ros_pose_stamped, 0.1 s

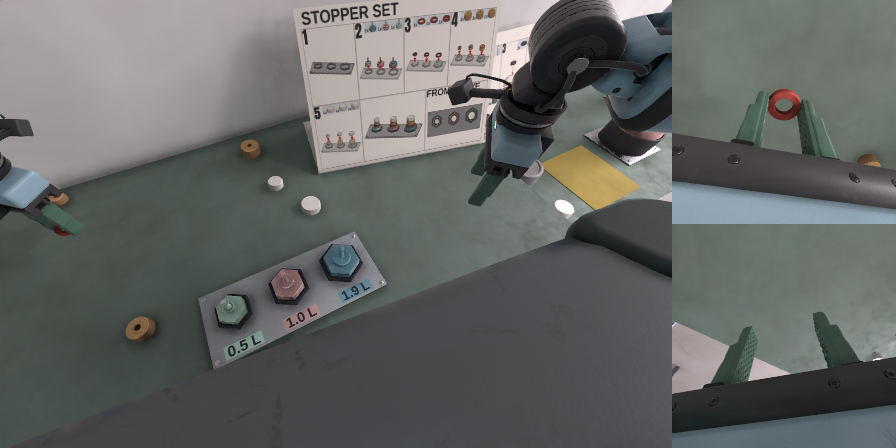R 377 -349 119, 0 0 -100, 78 -63 0, 60. L 566 330 74, 1 0 -100, -55 -84 -1, 32. Base. Camera 176 -24 456, 51 -18 -84, -34 -94 0
right_pose: {position: {x: 0.3768, y: -0.3491, z: 0.1187}, orientation: {x: -0.902, y: -0.431, z: 0.000, w: 0.002}}
right_gripper: {position: 0.0600}
left_pose: {position: {x: 0.5657, y: 0.3297, z: 0.0735}, orientation: {x: -0.959, y: 0.285, z: -0.003, w: 0.003}}
left_gripper: {position: 0.0315}
base: {forward: 0.0000, left: 0.0000, turn_left: 0.000}

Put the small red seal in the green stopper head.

right_pose: {position: {x: 0.3766, y: -0.3492, z: 0.1190}, orientation: {x: -0.902, y: -0.431, z: -0.001, w: 0.002}}
left_pose: {position: {x: 0.5280, y: 0.2870, z: 0.0785}, orientation: {x: -0.959, y: 0.285, z: 0.000, w: 0.000}}
left_gripper: {position: 0.0228}
base: {forward: 0.0000, left: -0.0001, turn_left: 0.000}
